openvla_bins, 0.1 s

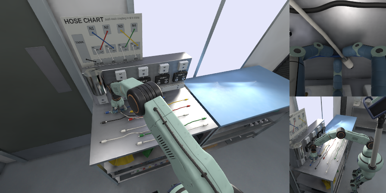R -205 110 867, -8 66 75, -98 -20 8, 21, tips 0 -18 133, 16 9 133, -16 9 133. Base. Head -15 45. Camera 696, 0 -71 -71

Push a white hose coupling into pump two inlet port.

128 128 128 128 128 128 23 128 129 128 126 127 128 130 127 128 128 128 128 128 128
